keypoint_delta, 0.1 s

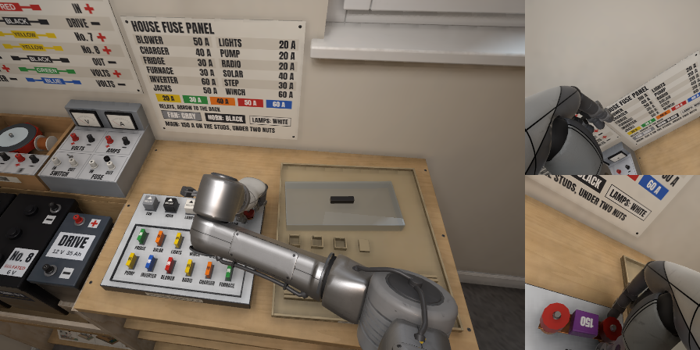R -56 655 438, -1 100 0, 47 1 88, 16, tips 15 29 133, 17 75 136, 7 47 74, -11 44 65. L -248 92 438, 0 100 0, -2 0 -100, 104, tips 9 10 133, 25 -112 135, 7 -113 135, -11 -113 131. Base. Camera 711, -2 76 65, 100 3 0

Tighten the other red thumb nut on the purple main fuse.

R502498501513500490484500507t499500500i500500500m500500501r500500501 L502500499499499501499499501 B500500500
